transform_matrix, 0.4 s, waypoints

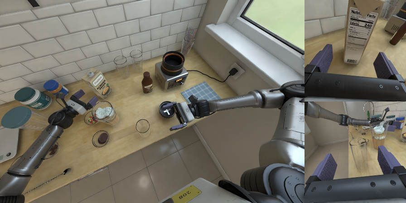R 322 -155 165, 10 99 6, 99 -10 0, 94. L 644 197 100, 63 -76 -14, -77 -64 0, 94. Camera 218 -26 618, 42 -18 -89, -40 -91 0
right matrix: -0.004 0.995 0.102 0.322 -0.064 -0.102 0.993 -0.155 0.998 -0.002 0.064 0.165; gripper: 0.094
left matrix: 0.090 -0.770 0.632 0.644 -0.106 -0.639 -0.762 0.197 0.990 0.002 -0.139 0.100; gripper: 0.094

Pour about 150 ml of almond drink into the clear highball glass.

left matrix: 0.090 -0.770 0.632 0.661 -0.106 -0.638 -0.763 0.178 0.990 0.002 -0.139 0.095
